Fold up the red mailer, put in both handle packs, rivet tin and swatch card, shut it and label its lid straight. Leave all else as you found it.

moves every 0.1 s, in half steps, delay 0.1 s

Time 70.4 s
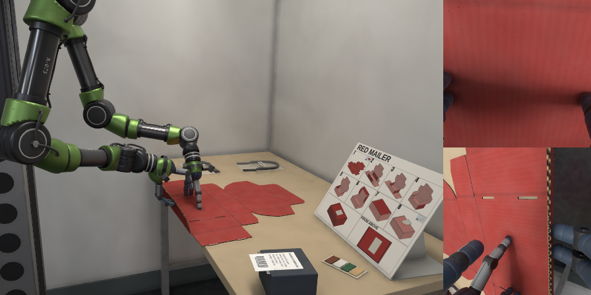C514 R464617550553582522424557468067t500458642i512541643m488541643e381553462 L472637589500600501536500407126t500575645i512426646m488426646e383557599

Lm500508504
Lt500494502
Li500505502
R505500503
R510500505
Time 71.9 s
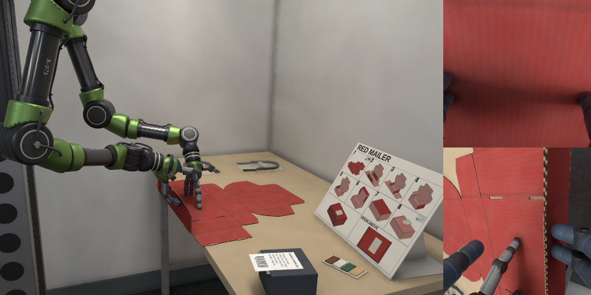C514 R469617552553582522424557468067t500458642i512541643m488541643e381554466 L472636589500600500536500407126t500575645i512426647m488426646e383557599

R517502507
R517502507
R517502507
R515504508m500497500
R517504507
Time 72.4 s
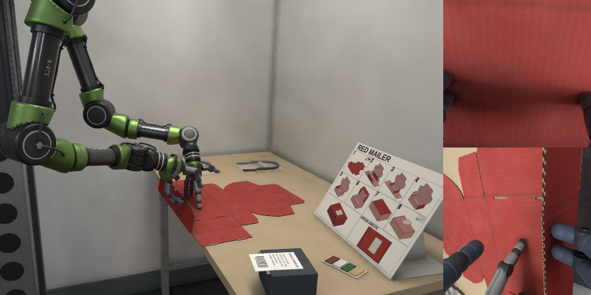C514 R472617553553582522424557468067t500458642i512542643m488542642e381555469 L472636589500600501536500407126t500575645i512426647m488426646e383557599

R517504507i500498500 Lm500507503
R517506507 Lt500494502
R515506508m500496500
R515506508
R515508508
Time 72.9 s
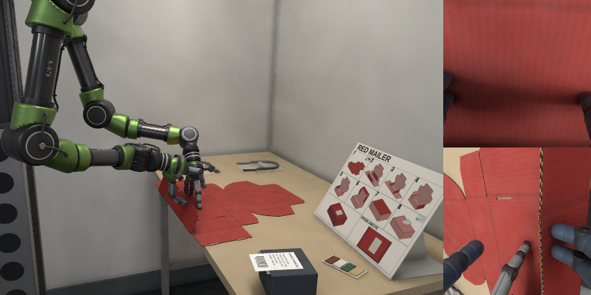C514 R474618554552582522424557468067t500458642i512542643m488542642e382556471 L472636589500600501536501407126t500575645i512426647m488426647e383557599

R517508507i500497500
R517508507
R515508508m500496501
R515510508
R513510506m500495501
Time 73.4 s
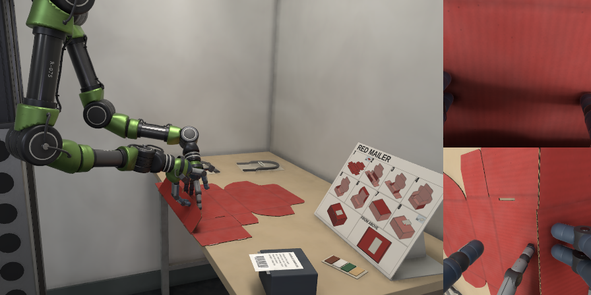C514 R477619555552582522424557468067t500458642i512541643m488542642e383556474 L472636589500600501536501407126t500575645i512426647m488426647e383557599

hold
R506504504i500501500m500496500 Lm500508503
hold
Lt500494503
hold
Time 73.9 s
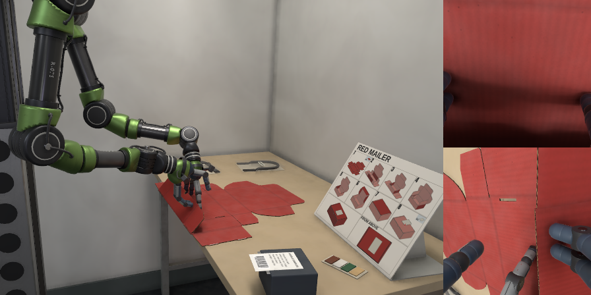C514 R478620556552582522424557468066t500458642i512540643m488541643e384557475 L472636589500600501536501407126t500575645i512426647m488426647e383557599

Rm500496499
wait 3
R505504503 Lt500494502
R508506504i500501500
R510508505
R513510506m500498500
R513512506
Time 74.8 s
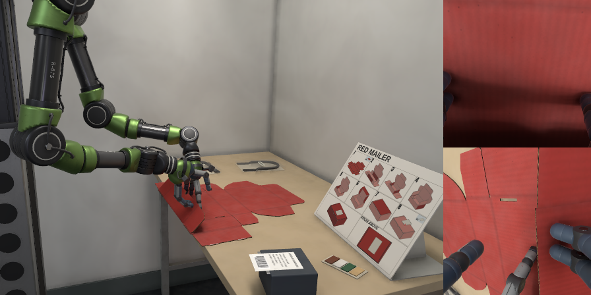C514 R479621556552582522424557468066t500458642i512541643m488540642e384557476 L472636589500600500536500407126t500575645i512426647m488426647e383557599

R513514506
R513516506m500497501
R501498502
hold
Rm500498502
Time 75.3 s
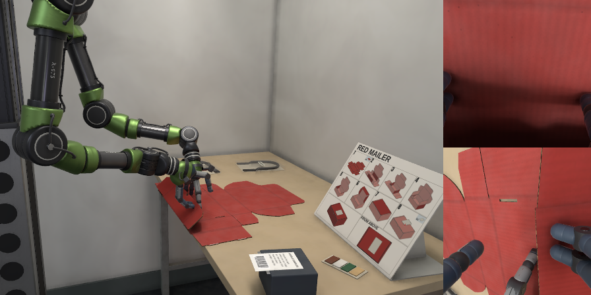C514 R479621556552583522424556468066t500458642i512541642m488540642e385557477 L472636589500600501536500407126t500575645i512426647m488426647e383557599

Rm500498501
Rm500498501 Li500506503
hold
R501500502
R496492499501500497500
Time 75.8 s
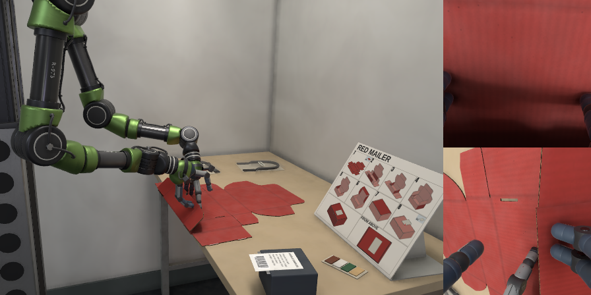C514 R479621556552582522424557468067t500458642i512542642m488541643e385557476 L472636589500600501536501407126t500575645i512426647m488426647e383557599

R486486496 Li500506502
R474480491
R462480487
R457482482501500497500 Lm500508502
R454488481
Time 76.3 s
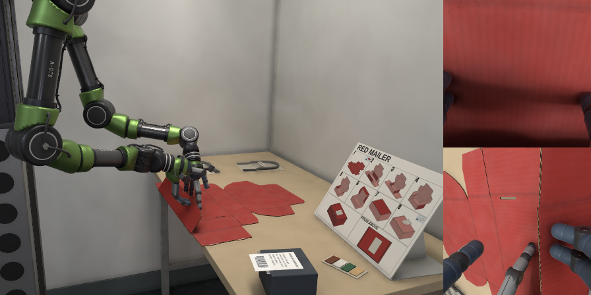C514 R476618555553582522425557468066t500458642i512542642m488540643e383556473 L472636589500600501536501407126t500575645i512426647m488426647e383557599

R452496480 Li500506501
R452502482m500500499
R452510480 Lm500507503
R457512482m500501499
R466514486
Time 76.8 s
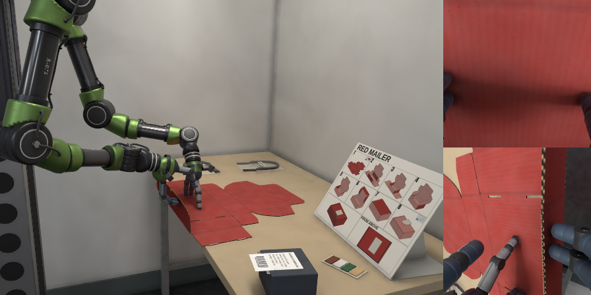C514 R466617551554581523425558469066t500458642i512542642m488539643e381553463 L472636589500600500536500407126t500575645i512426646m488426646e383557599

R476512491m500502500 Li500505503
R488508495
hold
L494520502
hold
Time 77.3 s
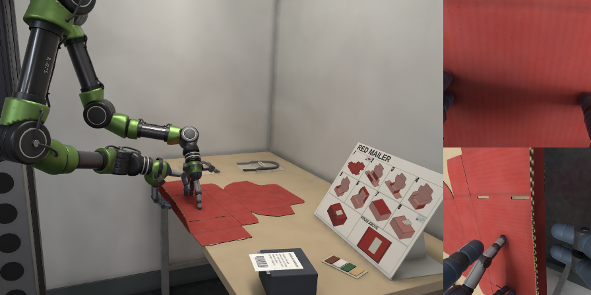C514 R461619549554581523425558469067t500458642i512542642m488541642e382552459 L472636589500600501536501407126t500575645i512426647m488426647e383557599

hold
R496478493501502502500
R493456485
R492434475502506506500 Lt500495503
R497430470503510510500 Lm500507503
R507458477504518518500
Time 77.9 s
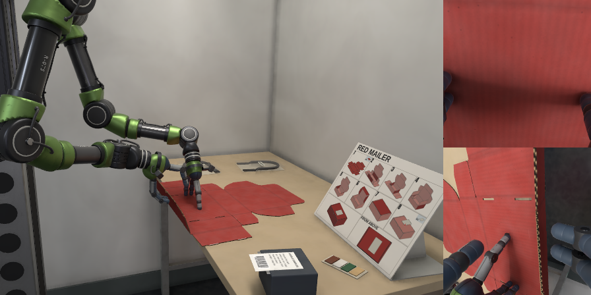C514 R460612546553582522423557471067t500458642i512542642m488541642e380550456 L472636589500600501536500407126t500575646i512426647m488426647e383557599

R521498487505528523500 Li500505501
R535538497505534528500 Li500504501
R544558505505536530500 Lt500495501
R549570509505536530500
R550570513506536532500
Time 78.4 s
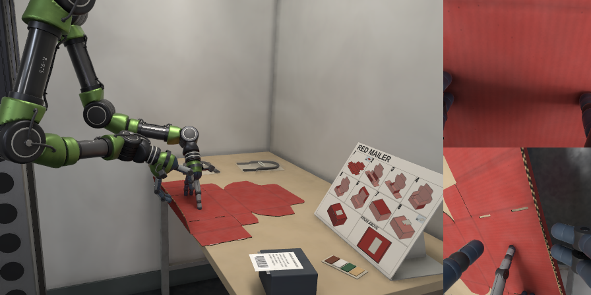C514 R466616544540590516409542492067t500458642i512542642m488541642e379553465 L472636589500600500536500407126t500575646i512426647m488426647e383557599

R549564516506536532500
R546552519506534532500
R542544520507532534500m500498500
R542538520509530535500 Lm500507502
R540534521510530537500m500497501
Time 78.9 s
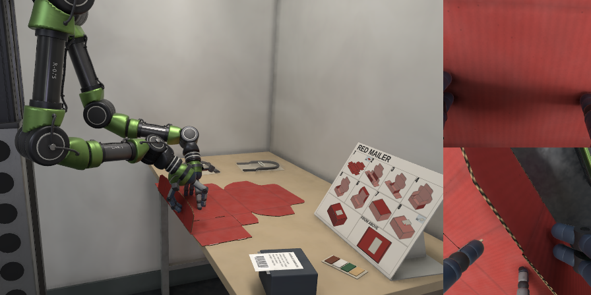C514 R474627547521597513403519516068t500458642i512542642m488543642e388558481 L472636589500600501536501407126t500575645i512426647m488426647e383557599

R540532521512528536500m500496501
R541526524512528536500m500495501
R541520524511528534500m500493500
R545514530512528536500m500490501 Li500504502
R550508530514528536500m500484501
